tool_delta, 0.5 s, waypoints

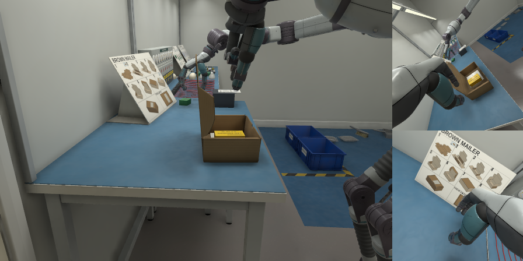R -12 222 1308, 0 100 -9, -100 0 6, 68, tips 21 14 153, 30 102 154, 6 102 154. L 87 77 586, -13 97 20, 0 21 -98, 16, tips 22 -33 153, 23 -84 155, 8 -54 93. Base. Camera 332, 0 32 95, 100 0 0

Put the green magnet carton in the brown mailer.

R406545492496499535501t500499500i500500500m500501500 L500500500501499500501t500500500i500499500m500500500 B500500500
